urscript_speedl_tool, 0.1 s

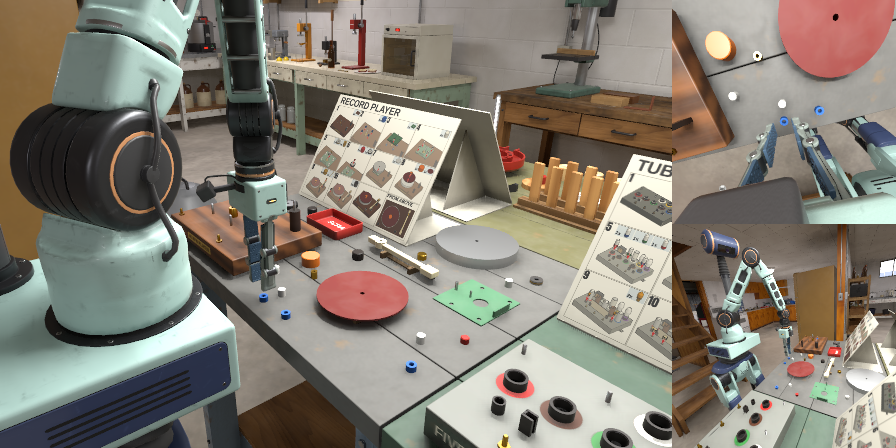R -130 432 765, 0 100 0, 61 0 -79, 29. Base. Camera 487, 0 40 92, 100 0 0

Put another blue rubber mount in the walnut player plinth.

speedl(in_tool([0.003, -0.003, 0.073, 0.00, 0.00, 0.00]), a=5)
rq_move(201)
set_base([0.000, 0.000, 0.00])
